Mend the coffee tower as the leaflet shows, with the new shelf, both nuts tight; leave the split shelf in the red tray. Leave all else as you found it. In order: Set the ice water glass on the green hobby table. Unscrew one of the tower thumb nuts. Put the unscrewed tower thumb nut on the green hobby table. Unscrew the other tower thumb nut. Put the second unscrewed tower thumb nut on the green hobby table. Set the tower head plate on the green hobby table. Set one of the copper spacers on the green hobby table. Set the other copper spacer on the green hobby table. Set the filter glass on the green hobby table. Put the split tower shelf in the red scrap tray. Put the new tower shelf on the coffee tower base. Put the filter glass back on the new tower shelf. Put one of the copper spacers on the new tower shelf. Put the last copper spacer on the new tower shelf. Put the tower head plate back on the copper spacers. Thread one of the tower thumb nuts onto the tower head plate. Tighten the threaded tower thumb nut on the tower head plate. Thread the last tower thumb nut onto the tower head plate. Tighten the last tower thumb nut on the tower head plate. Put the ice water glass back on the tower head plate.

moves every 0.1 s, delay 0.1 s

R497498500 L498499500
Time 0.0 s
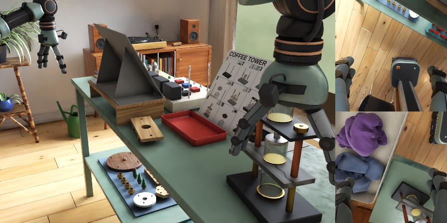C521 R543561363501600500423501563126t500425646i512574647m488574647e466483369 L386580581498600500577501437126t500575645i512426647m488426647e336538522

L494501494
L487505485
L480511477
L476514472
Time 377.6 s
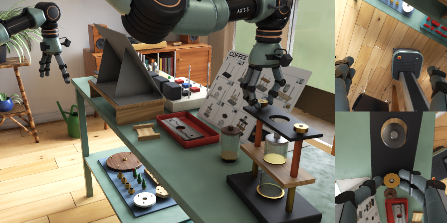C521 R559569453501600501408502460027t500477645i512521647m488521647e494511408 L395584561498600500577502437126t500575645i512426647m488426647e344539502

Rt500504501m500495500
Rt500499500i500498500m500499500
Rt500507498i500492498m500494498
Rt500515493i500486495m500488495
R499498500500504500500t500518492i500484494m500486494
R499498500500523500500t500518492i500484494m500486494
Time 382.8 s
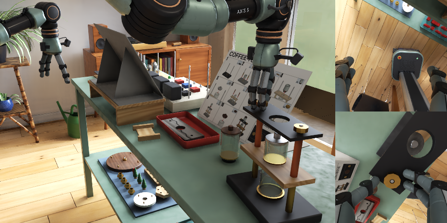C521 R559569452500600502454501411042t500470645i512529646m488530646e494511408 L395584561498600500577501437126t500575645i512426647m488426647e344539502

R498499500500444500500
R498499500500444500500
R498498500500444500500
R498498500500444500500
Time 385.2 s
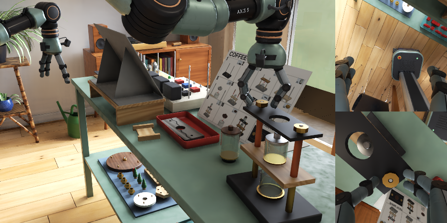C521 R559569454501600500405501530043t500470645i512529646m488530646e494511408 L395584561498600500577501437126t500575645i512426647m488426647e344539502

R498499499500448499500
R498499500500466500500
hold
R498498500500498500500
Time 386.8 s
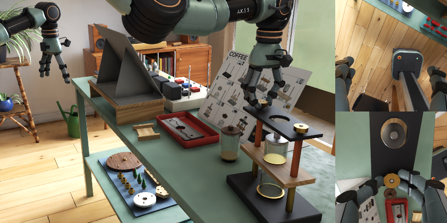C521 R559569453501600501408501460024t500479645i512521647m488519646e494511408 L395584561498600500577501437126t500575645i512426647m488426647e344539502

R498499500500543500500t500513496i500490498m500494498
R498499499500554499500t500514495i500490497m500493497
R498499498500557500500t500512496i500492498m500494498
R497499498500556500500t500513495i500491497m500494498
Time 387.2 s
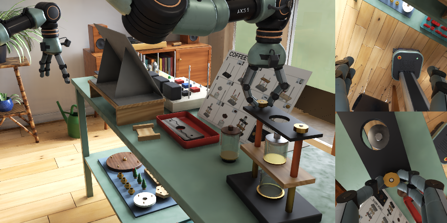C521 R559569454502600501401502511021t500480645i512519646m488516646e494511408 L395584561498600500577502437126t500575645i512426647m488426647e344539502

R496499499500557500500t500515494i500489496m500493497
R496499499500556500500t500517493i500487496m500491497
R496499500500555500500t500520492i500486495m500490496
R496499500500556501500t500521491i500485495m500489496
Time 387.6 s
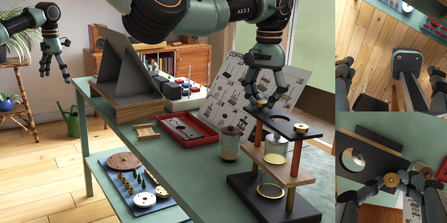C521 R560569454502600499440502580020t500480645i512519646m488516645e494511407 L395584561498600500577502437126t500575645i512426647m488426647e344539502

R496498501500557501500i500484494
R496499501500557500500
R496499502500556500500
R496499503501556500500
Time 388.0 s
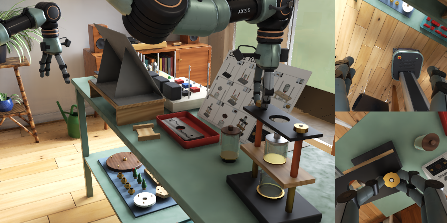C521 R561570453500600498518502598019t500481645i512519646m488515645e494511408 L395584561498600500577502436126t500575645i512426647m488426647e344539502

R496499503501556500500
R497499503500556500500
R497499503500556500500
R497498504500557500500
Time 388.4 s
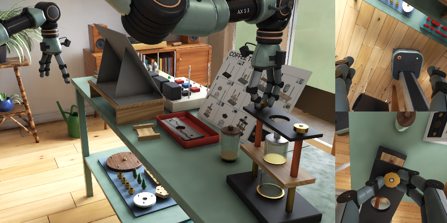C521 R561570452499600498583502555019t500481645i512519646m488515645e494511408 L395584560498600500577502436126t500575645i512426647m488426647e344539502

R498498504501557499500
R499498504501557499500
R499498504501556500500
R500499504500556500500
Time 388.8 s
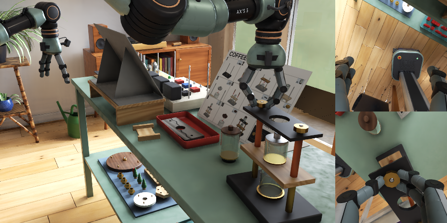C521 R560570451498600499597501476019t500481645i512519646m488515645e494511407 L395584561498600500577502436126t500575645i512426647m488426647e344539502

R500499503500555499500
R500499503500557499500
R500499502501557499500
R501498501501556500500
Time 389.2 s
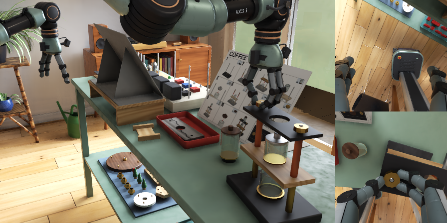C521 R559570451498600500549501413019t500481645i512519646m488515645e494511408 L395584561498600500577501437126t500575645i512426647m488426647e344539502

R501498501500556500500
R501499500500556500500
R500498500500553499500
R500498499500534499500
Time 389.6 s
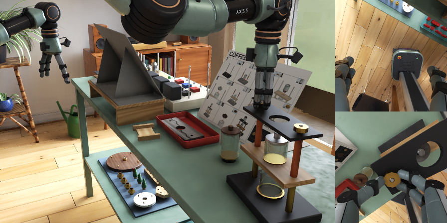C521 R558570452499600502470501404019t500482645i512519646m488516645e494511408 L395584561498600500577501437126t500575645i512426647m488426647e344539502

R499499499500513500500t500517493i500485495m500491497
Rt500514494i500487495m500493498
Rt500517493i500485495m500492497
Rt500514495i500488496m500493498
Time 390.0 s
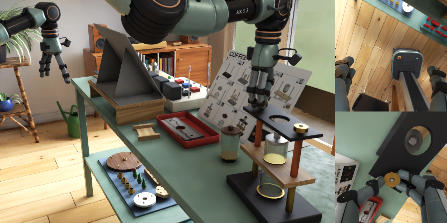C521 R558570453500600502443501418019t500481645i512520646m488516645e494511408 L395584561498600500577501437126t500575645i512426647m488426647e344539502

Rt500505498i500496499m500497499
Rt500499500i500501500m500501500
Rt500498500i500502500m500502500
Rt500497500i500503500m500503500
Rt500497500i500504500m500504500
Rt500491500i500507500m500512500
Rm500510501
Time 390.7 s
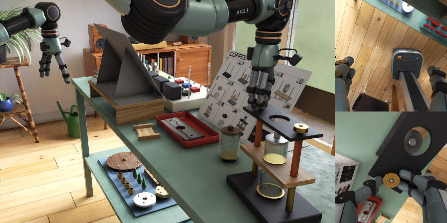C521 R558570452500600502443501418028t500476645i512524646m488520646e494511408 L395584561498600500577501436126t500575645i512426647m488426647e344539502

R499498500t500495500
Ri500502500
R498498500500496499500
R498499500500477499500
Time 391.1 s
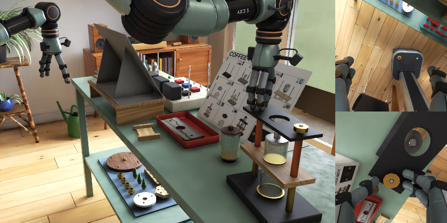C521 R558570452500600502443501418042t500470645i512528646m488528647e494511408 L395584561498600500577501436126t500575645i512426647m488426647e344539502

R498499500500457500500
R499499500500446500500
R499498500500444500500
R499498500500443500500
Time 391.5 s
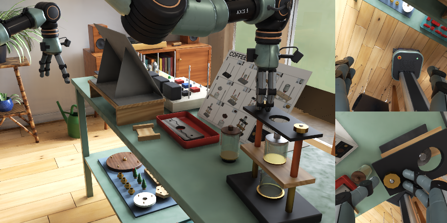C521 R559570452499600501501501400042t500470645i512529646m488529647e494511408 L395584561498600500577502437126t500575645i512426647m488426647e344539502

R499498500500444500500
R499498500500444500500
R498498500500444500500
R498499500500444500500
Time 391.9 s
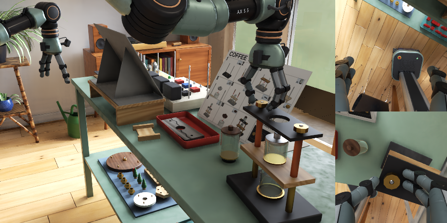C521 R560570452498600500574501433042t500470645i512529646m488529647e494511408 L395584561498600500577501437126t500575645i512426647m488426647e344539502

R498499500500444500500
R498499500500444500500
R498499500500444500500
R499499500500443500500
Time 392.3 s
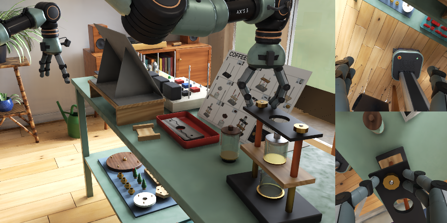C521 R561570452498600499600502508042t500470645i512529646m488529647e494511408 L395584561498600500577502437126t500575645i512426647m488426647e344539502

R499498499501445500500
R499498499501445500500
R498499499500443500500
R498499500500444500500
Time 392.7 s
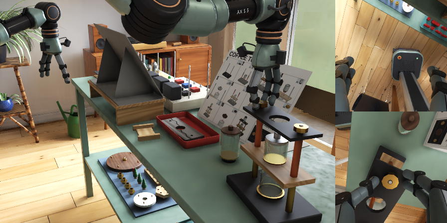C521 R561570453500600499563501578042t500470645i512529646m488529647e494511408 L395584561498600500577501437126t500575645i512426647m488426647e344539502

R498499500500444500500
R498498500500444499500
R498498500500443499500
R498498499500443500500
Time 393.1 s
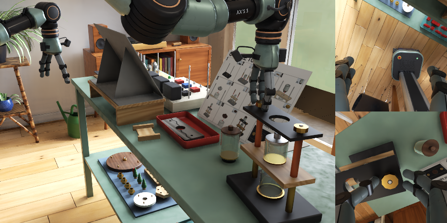C521 R560570454501600499486501599042t500470645i512529646m488529647e494511408 L395584561498600500577501437126t500575645i512426647m488426647e344539502

R498499499500443500500
R499498499500443500500
R499498500500444500500
R499498500500444500500
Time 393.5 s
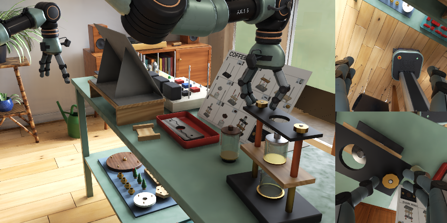C521 R559570454501600500418501557042t500470645i512529646m488529647e494511407 L395584561498600500577502437126t500575645i512426647m488426647e344539502

R498499500500443500500
R498499500500444499500
R498499500500448499500
R498499500500467500500
